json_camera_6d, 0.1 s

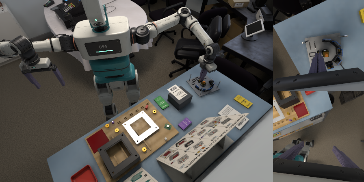R -475 -35 874, 7 63 78, -99 11 0, 128. L 479 -93 1162, 6 63 77, 36 71 -60, 2. Base. Camera 930, -7 -62 -78
{"right": {"position": [-0.475, -0.035, 0.874], "rotation": [0.079, 0.773, -0.629, -0.994, 0.105, 0.005], "gripper": 0.128}, "left": {"position": [0.479, -0.093, 1.162], "rotation": [0.932, -0.311, 0.186, 0.358, 0.711, -0.605], "gripper": 0.002}, "base": [0.000, 0.000, 0.000]}

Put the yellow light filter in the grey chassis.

{"right": {"position": [-0.475, -0.035, 0.874], "rotation": [0.079, 0.773, -0.629, -0.994, 0.105, 0.004], "gripper": 0.128}, "left": {"position": [0.479, -0.090, 1.165], "rotation": [0.932, -0.312, 0.185, 0.359, 0.711, -0.605], "gripper": 0.000}, "base": [0.000, 0.000, 0.000]}
